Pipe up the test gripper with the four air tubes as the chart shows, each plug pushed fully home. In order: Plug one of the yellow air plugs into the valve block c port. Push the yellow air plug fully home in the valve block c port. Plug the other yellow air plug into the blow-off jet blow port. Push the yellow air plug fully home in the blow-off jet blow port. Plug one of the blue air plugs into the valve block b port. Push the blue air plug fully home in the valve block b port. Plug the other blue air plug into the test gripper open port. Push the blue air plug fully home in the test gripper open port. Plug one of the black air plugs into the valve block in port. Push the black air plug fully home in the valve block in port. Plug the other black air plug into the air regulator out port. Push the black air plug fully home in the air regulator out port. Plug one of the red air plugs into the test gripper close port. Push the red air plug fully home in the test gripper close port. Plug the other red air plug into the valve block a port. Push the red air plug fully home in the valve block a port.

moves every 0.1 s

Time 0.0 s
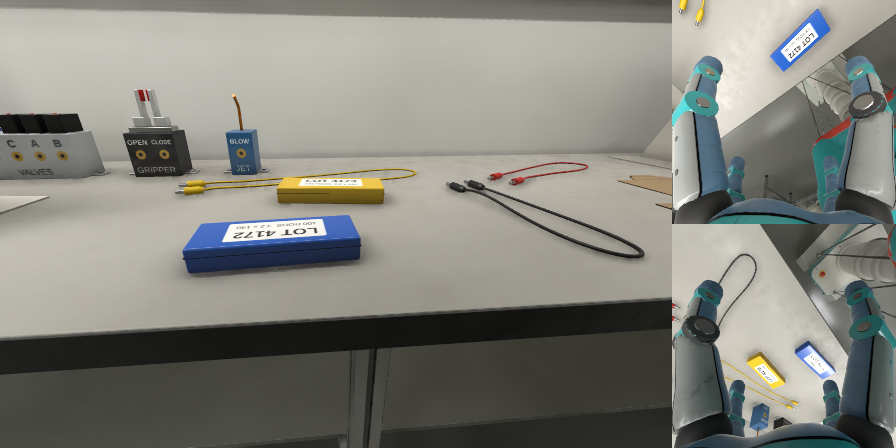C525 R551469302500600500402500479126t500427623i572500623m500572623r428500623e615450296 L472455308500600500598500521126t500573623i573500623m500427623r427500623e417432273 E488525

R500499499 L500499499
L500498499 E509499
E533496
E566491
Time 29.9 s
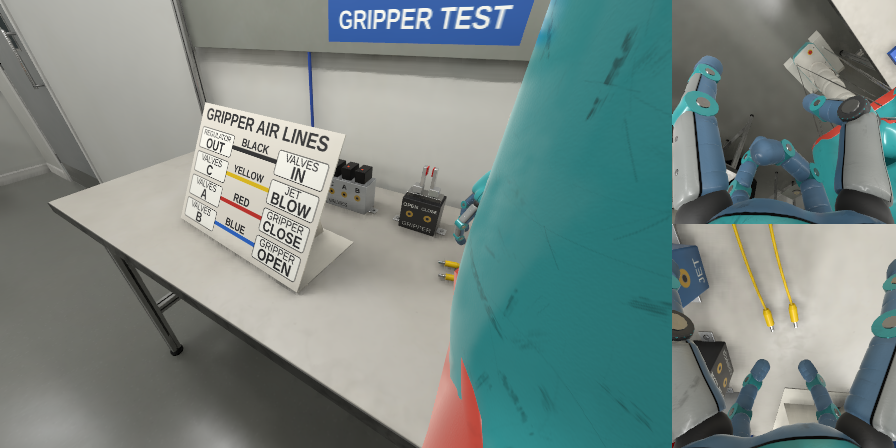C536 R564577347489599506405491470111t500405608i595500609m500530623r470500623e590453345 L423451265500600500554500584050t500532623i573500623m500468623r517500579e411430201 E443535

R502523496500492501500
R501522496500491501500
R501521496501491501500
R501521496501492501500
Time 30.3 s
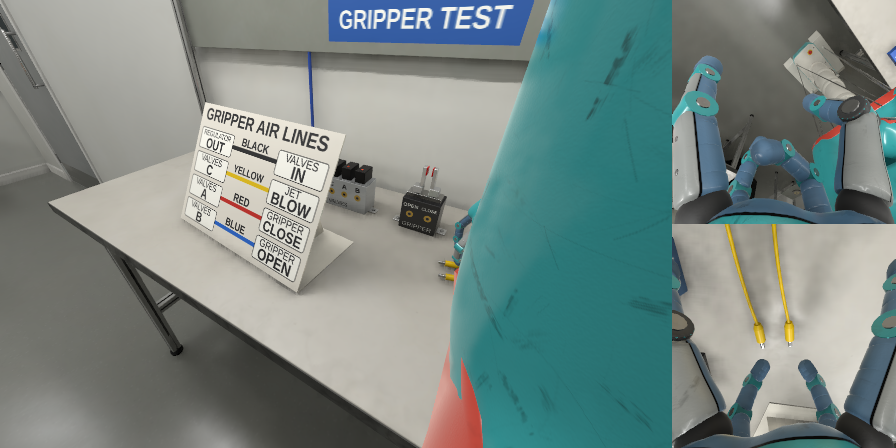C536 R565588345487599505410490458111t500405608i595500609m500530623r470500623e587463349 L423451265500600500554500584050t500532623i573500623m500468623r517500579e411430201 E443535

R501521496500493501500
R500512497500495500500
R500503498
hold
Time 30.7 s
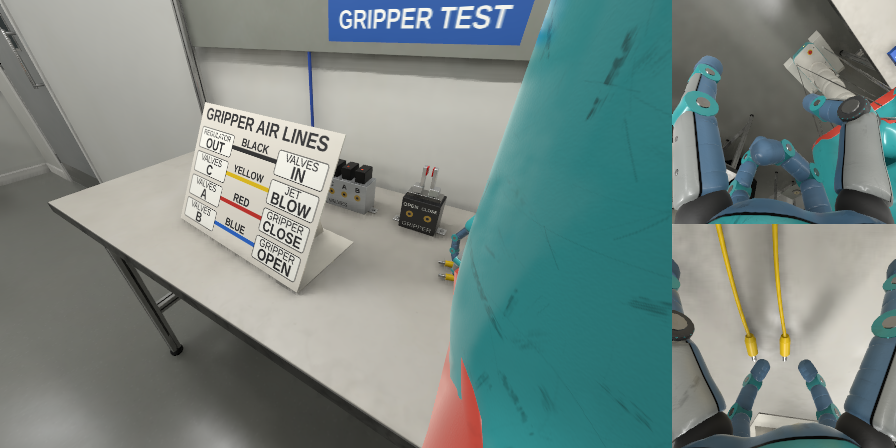C536 R565593344486599504413490452111t500405608i595500609m500530623r470500623e586469350 L423451265500600500554500584050t500532623i573500623m500468623r517500579e411430201 E443535

hold
R501502500
R501507500
R501509500
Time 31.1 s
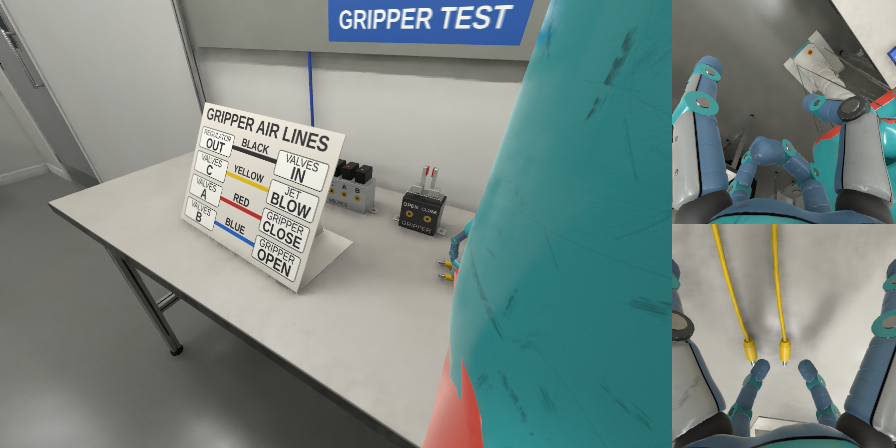C536 R565595344486599504413490453111t500405608i595500609m500530623r470500623e585470350 L423451265500600500554500584050t500532623i573500623m500468623r517500579e411430201 E443535

R501509500500499500500
R501510499
R500509499
hold
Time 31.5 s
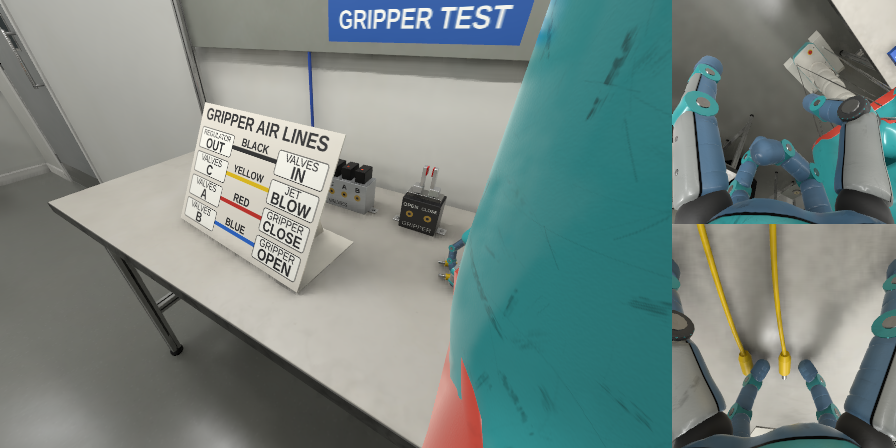C536 R565599344486599504413490452111t500405608i595500609m500530623r470500623e585475351 L423451265500600500554500584050t500532623i573500623m500468623r517500579e411430201 E443535

R500500500
hold
hold
Rm500493501r508500500
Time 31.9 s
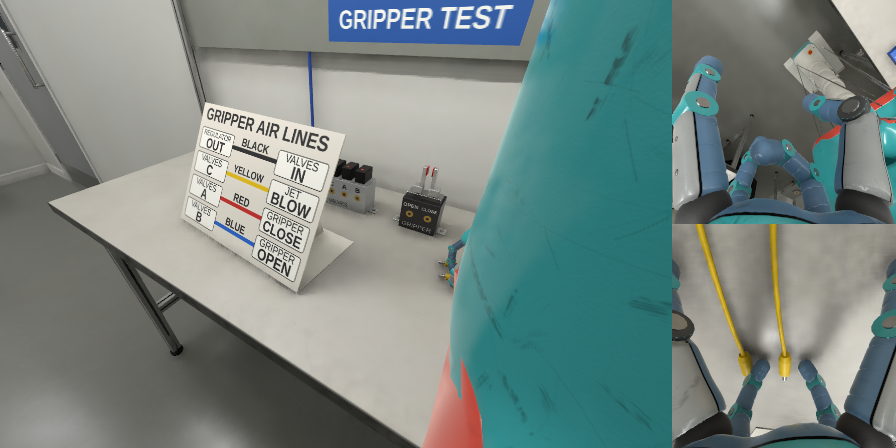C536 R565599344486599504413490452111t500405608i595500609m500530623r471500623e585475351 L423451265500600500554500584050t500532623i573500623m500468623r517500579e411430201 E443535

Rm500494501r506500501
Rm500494501r506500501
Rm500494501r506500501
Rm500494501r506500501
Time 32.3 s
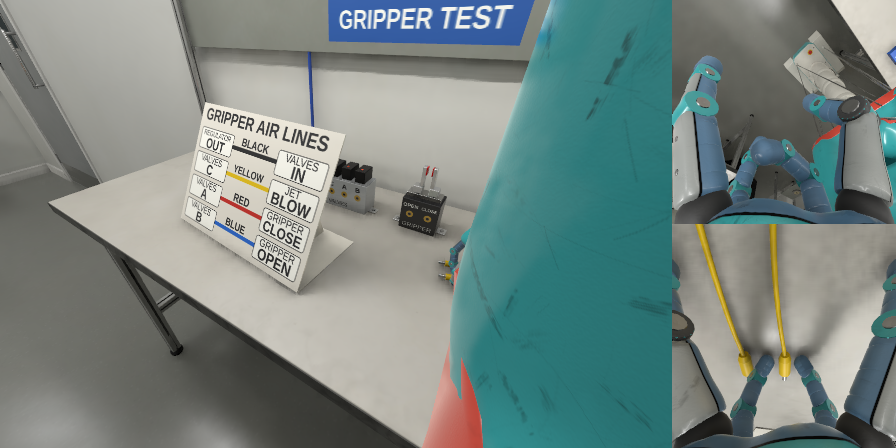C536 R565599344486599504413490452104t500405608i595500609m500523624r478500625e585475351 L423451265500600500554500584050t500532623i573500623m500468623r517500579e411430201 E443535

Rm500494501r506500501
R501499499m500494500r506500500
Rm500494500r506500500
Rm500493500r506500500
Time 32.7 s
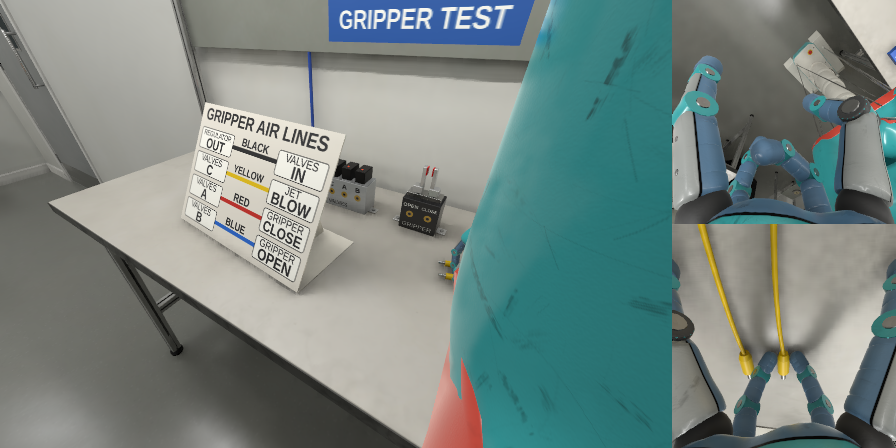C536 R565599344486599505413490452098t500405608i595500609m500517625r482500626e585475351 L423451265500600500554500584050t500532623i573500623m500468623r517500579e411430201 E443535

Rm500493499r506500500
Rm500493499r506500500
Rm500492498r507500499
Rm500491498r508500499
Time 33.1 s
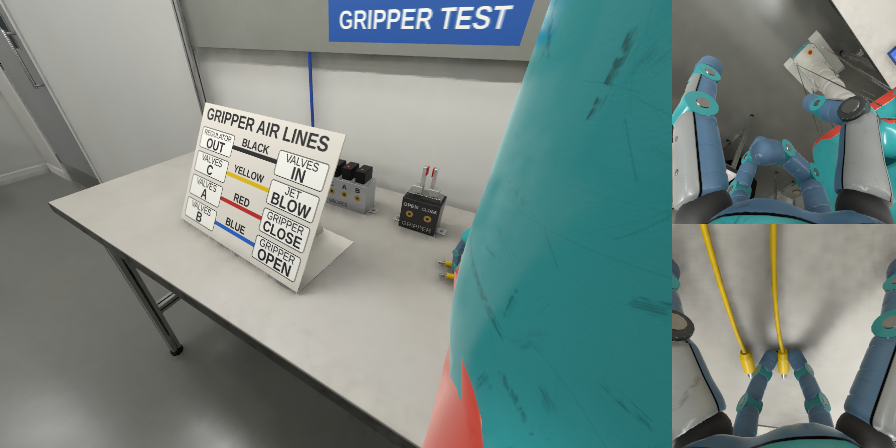C536 R565599345486599505413490452095t500405608i595500609m500514626r483500627e585475351 L423451265500600500554500584050t500532623i573500623m500468623r517500579e411430201 E443535

hold
hold
hold
R501497499m499493497
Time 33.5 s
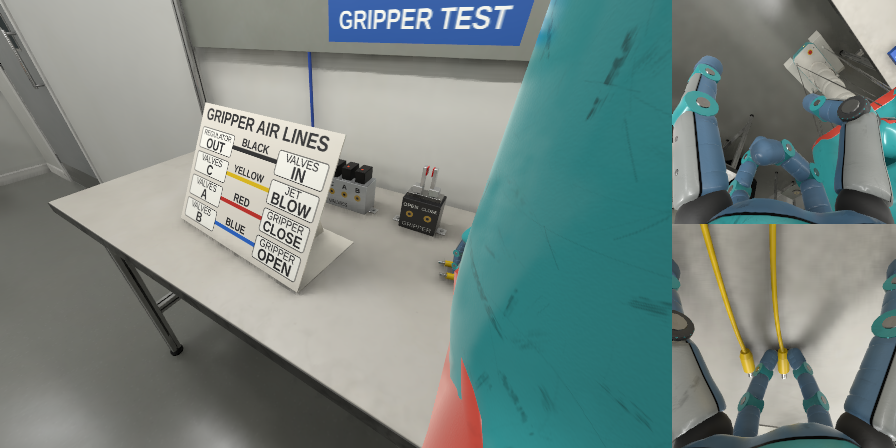C536 R565599344486599505413490452094t500405608i595500609m500513627r483500628e585475351 L423451265500600500554500584050t500532623i573500623m500468623r517500579e411430201 E443535

R501492499m499493497
R501487500m499493497
R501485499m499494497r508499497
R500485499m499495498r509499498
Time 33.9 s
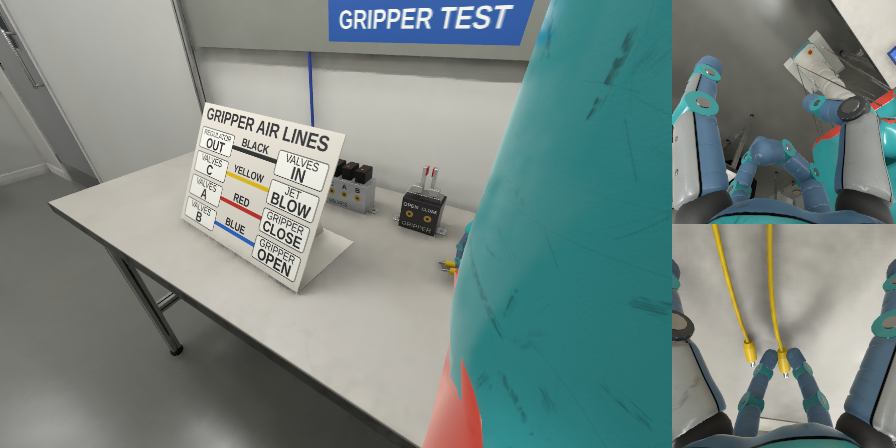C536 R565594344486599504413490452094t500405608i595500609m500513626r483500628e586471350 L423451265500600500554500584050t500532623i573500623m500468623r517500579e411430201 E443535

R499486500m499495498r509499498
R500486500m499495498r509499498
R499487500m499495498r509499497
R500491500
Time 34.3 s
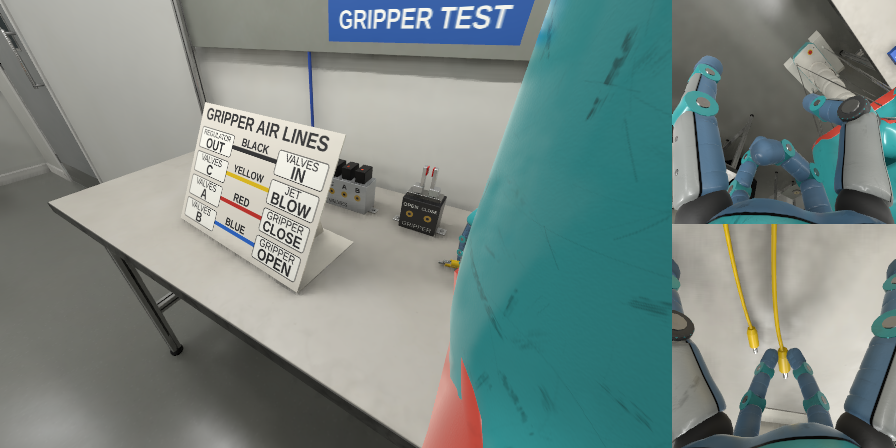C536 R565589344486599504413490452094t500405608i595500609m500513627r483500629e586465350 L423451265500600500554500584050t500532623i573500623m500468623r517500579e411430201 E443535

hold
hold
hold
R500499499 L500498499 B504499500
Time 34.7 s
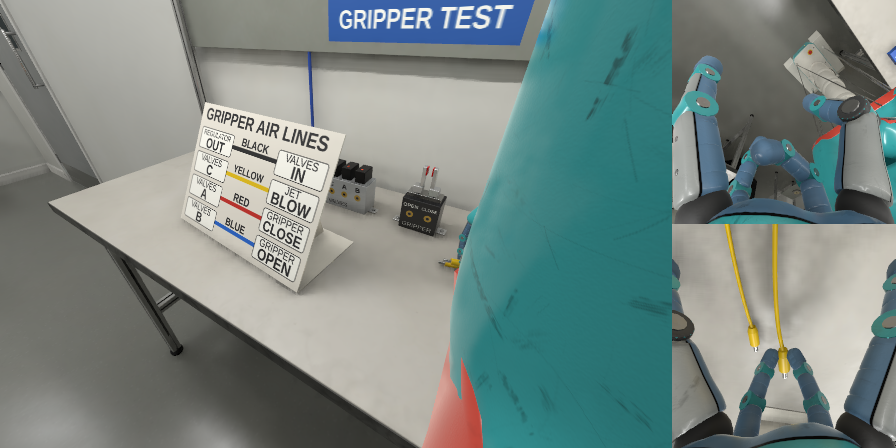C536 R565589344486599504413490452094t500405608i595500609m500513627r484500629e586465349 L423451265500600500555500584050t500532623i573500623m500468623r517500579e411430201 E443535

B515499499
B530499500
B543500506
B550501508
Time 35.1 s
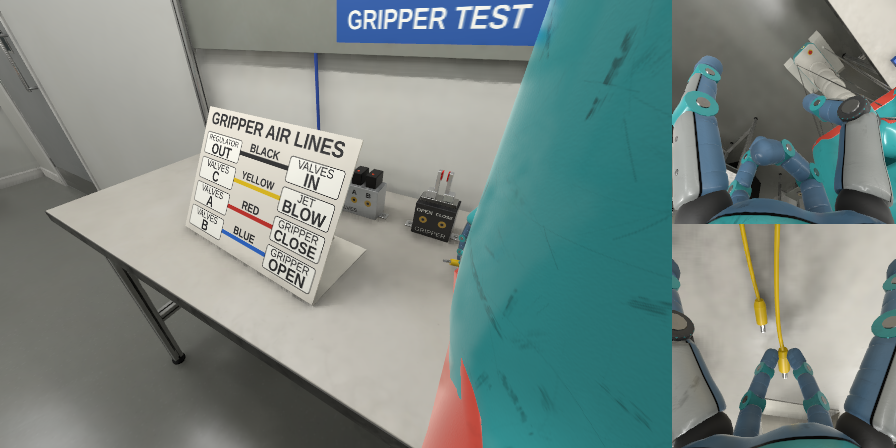C536 R564589344486599504413490452094t500405608i595500609m500513627r484500629e588465348 L423451265500600500554500584050t500532623i573500623m500468623r517500579e413430200 E443535

R497498501 B554501508
B551502508
B544502507
B533502505
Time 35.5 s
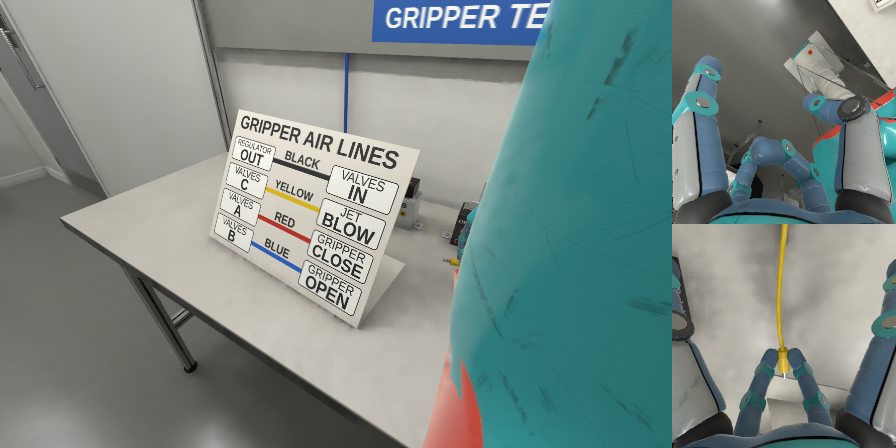C536 R565589344487599504413490452094t500405608i595500609m500513627r484500629e588465348 L423451265500600500554500584050t500532623i573500623m500468623r517500579e413430200 E443535

B518502504
hold
hold
hold
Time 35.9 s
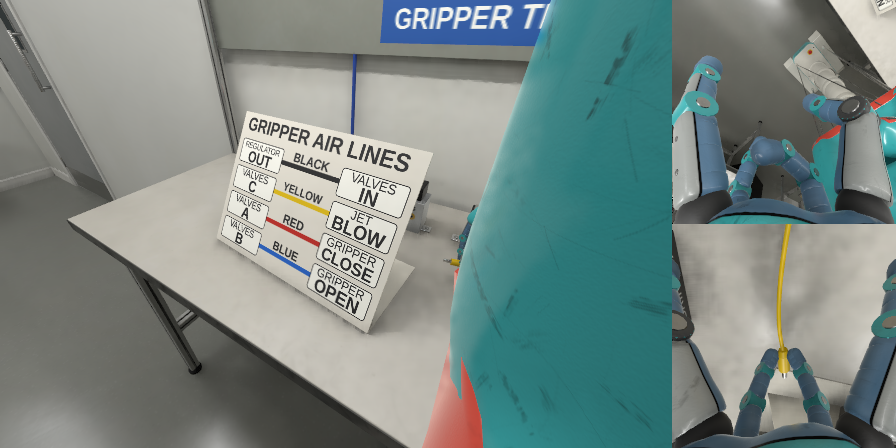C535 R564588344486599504413490452094t500405608i595500609m500513627r484500629e586465350 L423450264500600500555500584050t500532623i573500623m500468623r517500579e411430201 E443535

hold
hold
hold
hold
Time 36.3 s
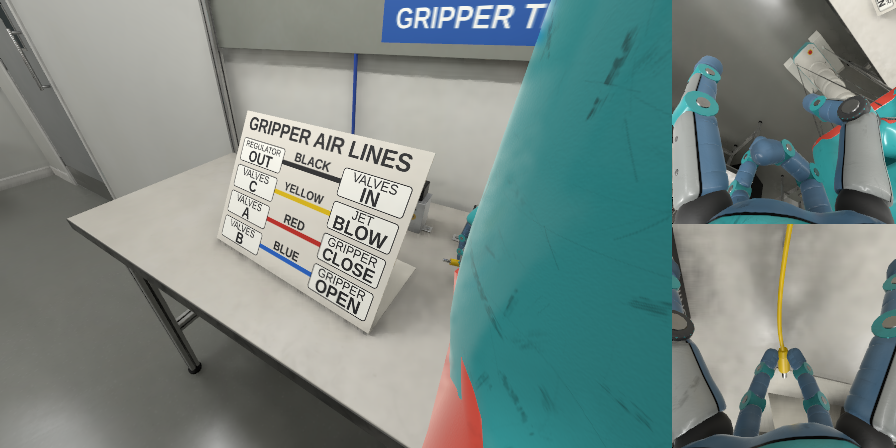C536 R564589344486599504413490452094t500405608i595500609m500513627r484500629e586465349 L423451265500600500554500584050t500532623i573500623m500468623r517500579e411430201 E443535

hold
hold
R500496500500504500500 B500500500
R500494500500508500500 L500499500
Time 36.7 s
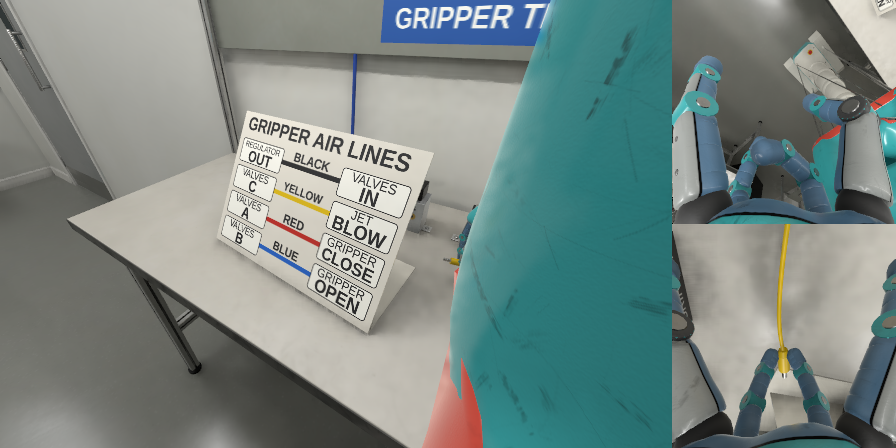C536 R565588344487599505411490456094t500405608i595500609m500513627r484500629e587464349 L423451265500600500555500584050t500532623i573500623m500468623r517500579e411430201 E443535

R501492500499512500500
R501490501499515499500
R499489502499516499500
R499489503499515500500
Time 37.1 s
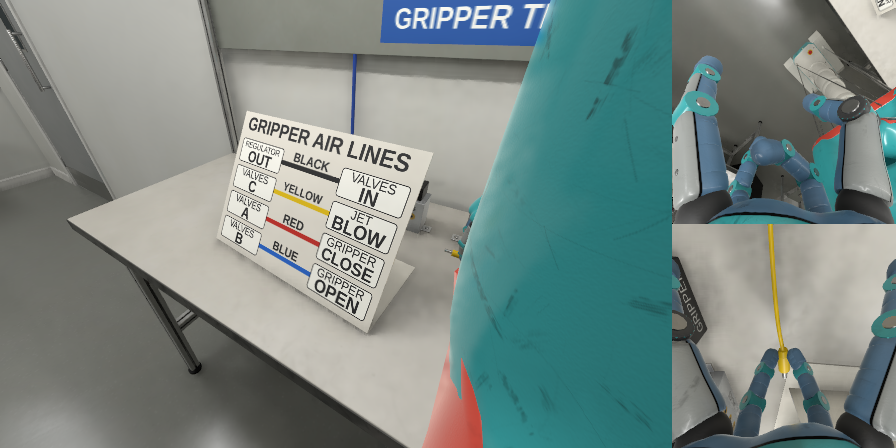C536 R564584345489599506403490476094t500405608i595500609m500513627r484500629e587461349 L423451265500600500554500584050t500532623i573500623m500468623r517500579e411430201 E443535

R499490504500515500500
R500491504500516499500
R500491505499516499500
R500492505499515500500
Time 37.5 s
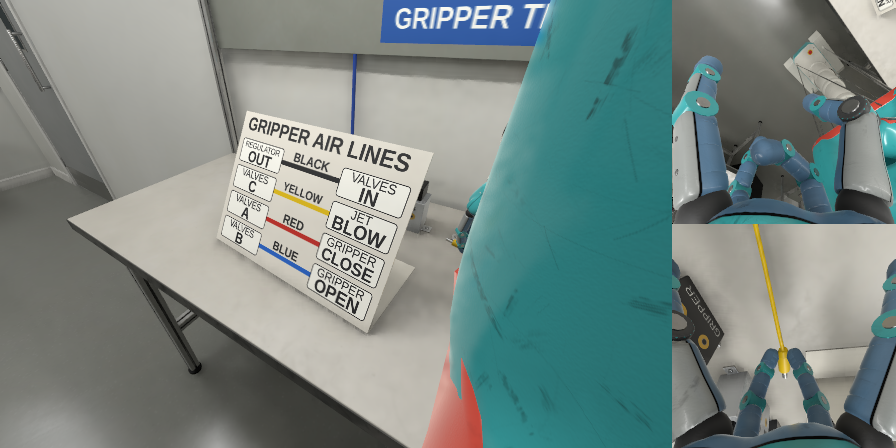C536 R564581347491599507400491500094t500405608i595500609m500513627r484500629e588458348 L423451265500600500555500584050t500532623i573500623m500468623r517500579e411430201 E443535

R499492505499515500500
R498492505499516499500
R498492505499516499500
R498493506500515500500
